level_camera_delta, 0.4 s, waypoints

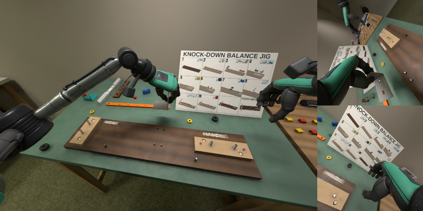R 331 254 251, 0 100 0, 18 0 98, 52, tips 15 13 124, 21 80 125, 4 80 125, -12 81 122, -28 83 110. L 34 292 360, 12 94 31, -99 8 15, 0, tips 15 -40 124, 23 -52 125, 6 -53 124, -10 -42 56, -22 -42 51. Base. Head 10 34. Camera 439, -2 67 74, 100 2 0

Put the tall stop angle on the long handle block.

R500500499500500500501t500500500i500500500m500500500r500500500l500500500 L500499499500500500501t503479491i497511496m499509496r500500500l501501500 B436446501
